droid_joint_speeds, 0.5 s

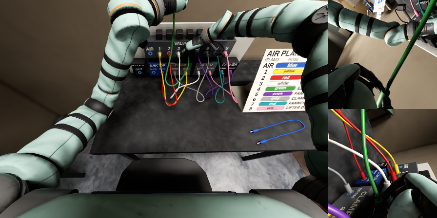R joints 110 41 -126 56 -7 49 53, 673 -125 172, 44 8 -89, -7 100 5, 2, tips 16 28 90, 15 48 91, 6 38 53. L joints 64 12 -18 109 35 -64 -49, 579 -31 425, 100 -4 8, 5 99 -11, 3, tips 15 -27 90, 16 -48 91, 5 -38 53. Torso joints 258. Base. Head 0 52. Camera 124 -1 519, 52 0 -85, 0 -100 0

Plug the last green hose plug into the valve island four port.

[0.05, 0.07, 0.00, 0.17, 0.01, -0.10, 0.03, 1.00, 0.000, 0.000, 0.000, 0.000, 0.000, 0.000, 0.000, 0.000, 0.000, 0.00, 0.00, 0.00, 0.03, 0.00, -0.03, 0.01, 1.00, 0.000, 0.000, 0.000, 0.000, 0.000, 0.000, 0.000, 0.000, 0.000, 0.000, 0.000, 0.000, 0.000, 0.00, 0.00]
